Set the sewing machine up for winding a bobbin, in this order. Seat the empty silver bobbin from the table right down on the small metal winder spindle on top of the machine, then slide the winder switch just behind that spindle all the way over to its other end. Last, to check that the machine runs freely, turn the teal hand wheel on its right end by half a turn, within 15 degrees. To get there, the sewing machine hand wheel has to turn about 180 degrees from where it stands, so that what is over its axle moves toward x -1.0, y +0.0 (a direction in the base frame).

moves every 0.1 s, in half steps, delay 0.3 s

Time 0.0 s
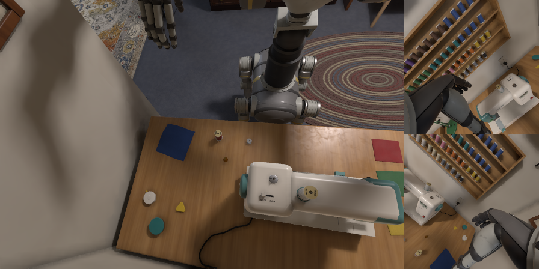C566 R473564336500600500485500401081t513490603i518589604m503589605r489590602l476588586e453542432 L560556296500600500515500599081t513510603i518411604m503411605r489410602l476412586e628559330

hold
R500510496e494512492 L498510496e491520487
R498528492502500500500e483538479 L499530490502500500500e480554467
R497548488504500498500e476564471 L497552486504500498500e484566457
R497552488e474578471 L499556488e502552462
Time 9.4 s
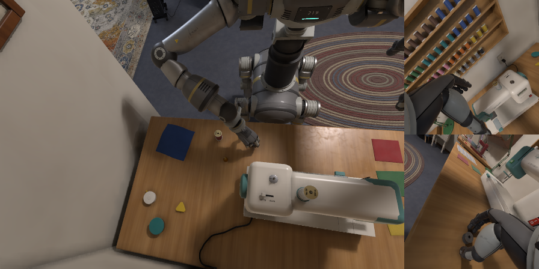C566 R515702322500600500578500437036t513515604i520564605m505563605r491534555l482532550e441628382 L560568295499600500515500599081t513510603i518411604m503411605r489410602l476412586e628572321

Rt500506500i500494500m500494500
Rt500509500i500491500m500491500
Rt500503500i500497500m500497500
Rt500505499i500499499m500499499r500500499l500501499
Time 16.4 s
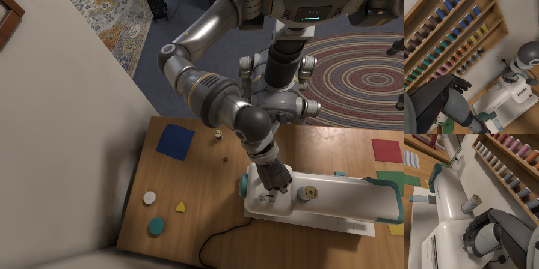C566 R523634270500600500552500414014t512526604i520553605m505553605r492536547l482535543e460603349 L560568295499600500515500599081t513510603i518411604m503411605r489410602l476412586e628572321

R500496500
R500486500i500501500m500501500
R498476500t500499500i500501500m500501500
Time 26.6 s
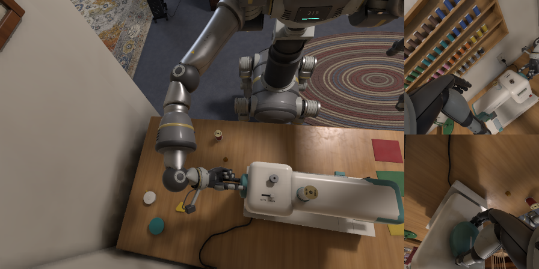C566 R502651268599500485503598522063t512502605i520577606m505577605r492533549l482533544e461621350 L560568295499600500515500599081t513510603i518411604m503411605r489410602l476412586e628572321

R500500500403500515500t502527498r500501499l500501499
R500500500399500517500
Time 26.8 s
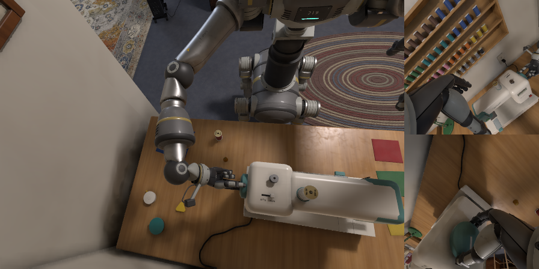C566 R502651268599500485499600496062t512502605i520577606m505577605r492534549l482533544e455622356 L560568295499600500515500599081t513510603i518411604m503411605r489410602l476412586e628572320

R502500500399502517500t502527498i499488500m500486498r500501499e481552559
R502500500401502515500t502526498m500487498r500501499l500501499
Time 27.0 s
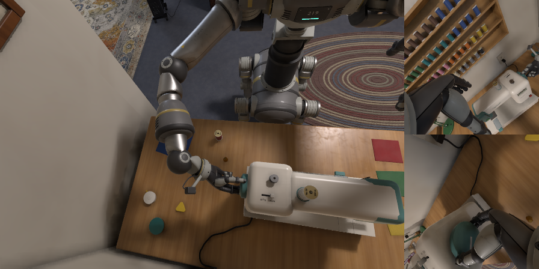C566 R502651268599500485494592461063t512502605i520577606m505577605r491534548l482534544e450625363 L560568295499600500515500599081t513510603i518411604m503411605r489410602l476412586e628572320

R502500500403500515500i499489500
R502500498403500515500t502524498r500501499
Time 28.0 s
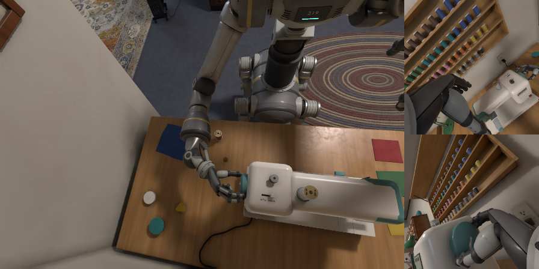C566 R502651268599501485488437423063t513501605i520577605m505577605r492536546l482535542e477665367 L560568296499600500515500599081t513510603i518411604m503411605r489410602l476412586e628572321

R502500500456500508500t500517500i500492500m500491499
R502500500478500505500t500519499m500490499
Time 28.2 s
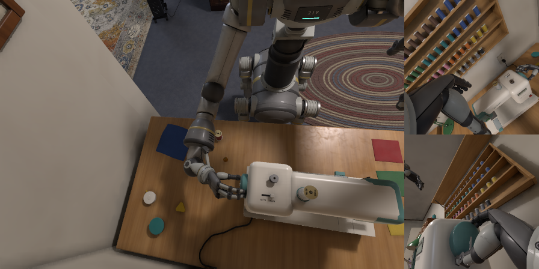C566 R502651268599500484492415447063t514502605i520577606m505577605r492536546l482535542e483662358 L560568295499600500515500599081t513510603i518411604m503411605r489410602l476412586e628572321

R502500500492500502500t500518500
Rt500517500m501491500
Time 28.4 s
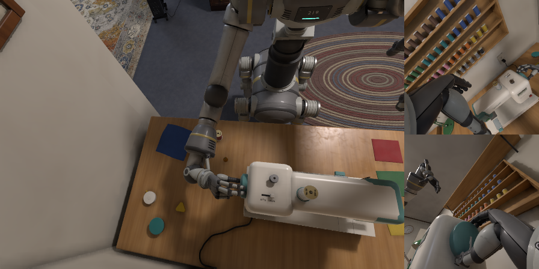C566 R502651268599500484494407463063t513502605i520577605m505577605r492536546l482535542e485656352 L560568295500600500515500599081t513510603i518411604m503411605r489410602l476412586e628572321

Rt500515500i499493500
Rt500513500i499495500m500493499
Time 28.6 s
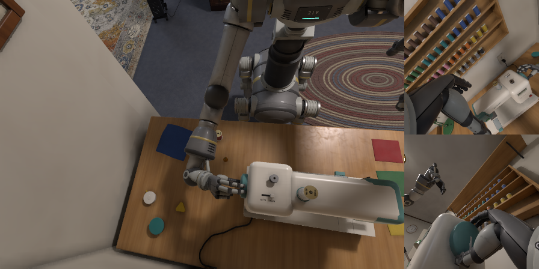C566 R502651268599500484494406466063t513502605i520577605m505577605r492536546l482535542e485655350 L560568295499600500515500599081t513510603i518411604m503411605r489410602l476412586e628572321

R500500500t500505501i500498501m500497500
R498500500t501500500i500500501m499500500
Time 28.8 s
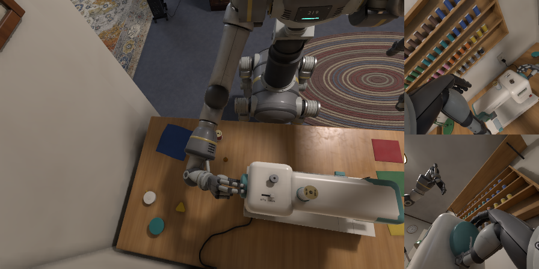C566 R502651268599500484494406466063t513501605i520577605m505577605r492536546l482535542e485655350 L560568295500600500515500599081t513510603i518411604m503411605r489410602l476412586e628572321

Rt500499500i500501500
R496500500m500501500
R480500503502500500500t500499500i500501500
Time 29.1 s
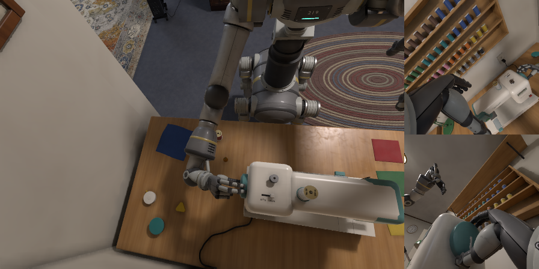C566 R502651268599500484494406466065t513500605i520578606m505578605r492536546l482535542e485654350 L560568295499600500515500599081t513510603i518411604m503411605r489410602l476412586e628572321

R462500508504500500500t500498500i500502500m500502500
R447498513514500497500t500494500i500506500m500507500r500500501l500500501
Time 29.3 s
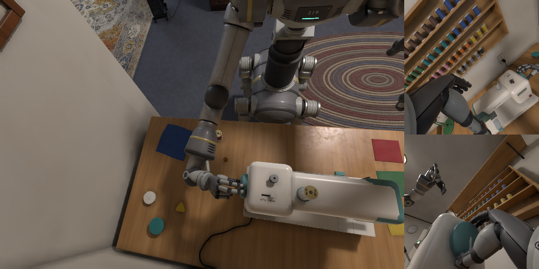C566 R502651268599500484494406466067t513500605i520579606m504579605r492536546l482535542e485654350 L560568295499600500515500599081t513510603i518411604m503411605r489410602l476412586e628572321

R441500517526500495500t500492499i500506500m500510500r500499503l500499503
R447500517528500496500t500493499i500507499r500498506l501498505
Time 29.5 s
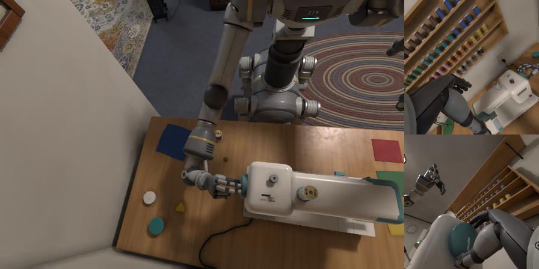C566 R498651269599500484494407465068t513499605i520580606m505579605r492536546l482535542e483653350 L560568295499600500515500599081t513510603i518411604m503411605r489410602l476412586e628572321

R457500514526500495500m501504500r500500504l500499503
R470500508520500497500r500500502l501498503
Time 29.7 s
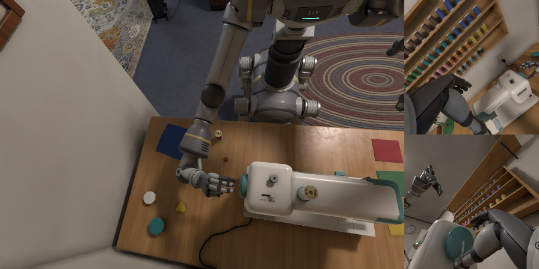C566 R492651271599500484493410456079t513494604i520585606m505585606r492536548l481535543e480655353 L560568295499600500515500599081t513510603i518411604m503411605r489410602l476412586e628572321

R480500507514500497500r500500502l501499502
R488500503508500498500l501499502
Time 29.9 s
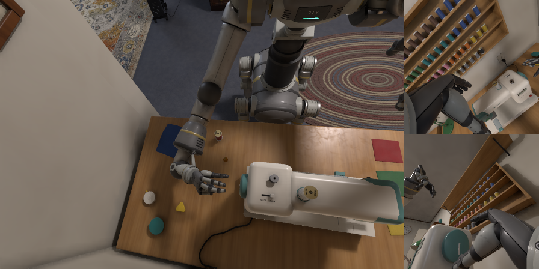C566 R487651272599500484492415448081t513491604i520588605m505589605r492534552l482534547e477657357 L560568295499600500515500599081t513510603i518411604m503411605r489410602l476412586e628572321

hold
R500500500r500500502l500500501
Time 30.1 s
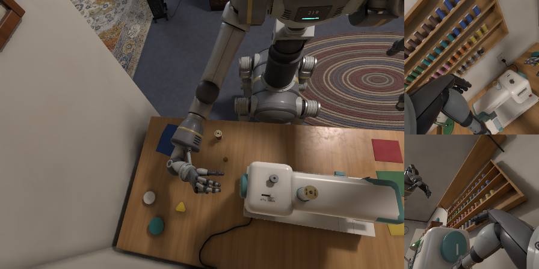C566 R484651273599500484491418443081t513490603i520588605m505589606r492535552l482532548e476658359 L560568295499600500515500599081t513510603i518411604m503411605r489410602l476412586e628572321

hold
hold
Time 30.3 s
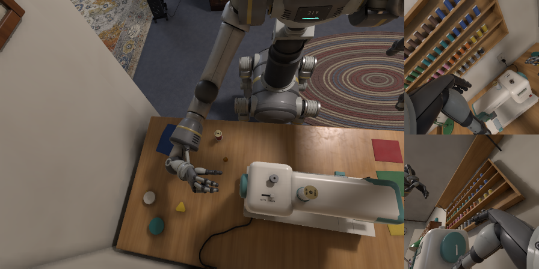C566 R484651273599500484491419442081t513490603i520588605m505589606r492534553l483532549e475658360 L560568295499600500515500599081t513510603i518411604m503411605r489410602l476412586e628572321

Rr500499501l500500501
hold
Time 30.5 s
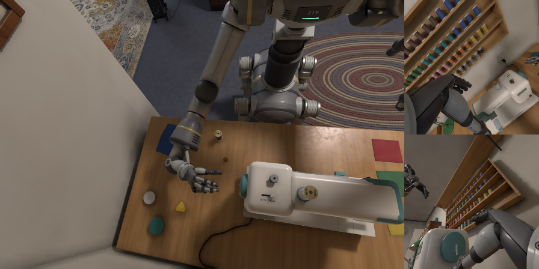C566 R484651273599500484491419442081t513490603i520588605m505589606r492534555l482532549e475658360 L560568295499600500515500599081t513510603i518411604m503411605r489410602l476412586e628572321

hold
hold
